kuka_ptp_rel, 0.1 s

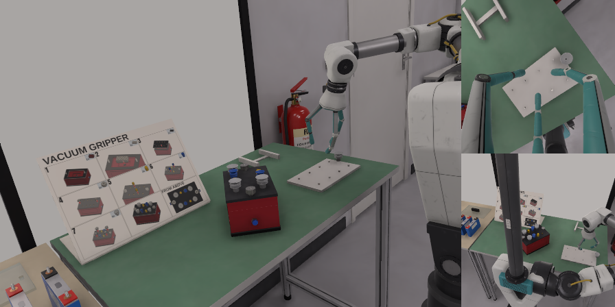R joints 125 63 -117 116 -93 76 27, 516 -264 104, 29 -4 -96, -88 -41 -25, 66, tips 0 -39 200, 34 20 199, -34 19 199. Torso joints 305. Base. Camera -188 721 517, 74 -59 -33, -66 -74 -13

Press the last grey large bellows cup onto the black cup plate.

PTP_REL {A1 -0.39, A2 1.43, A3 -0.07, A4 -1.20, A5 -0.22, A6 0.49, A7 -2.38}
GRIP(65.9)
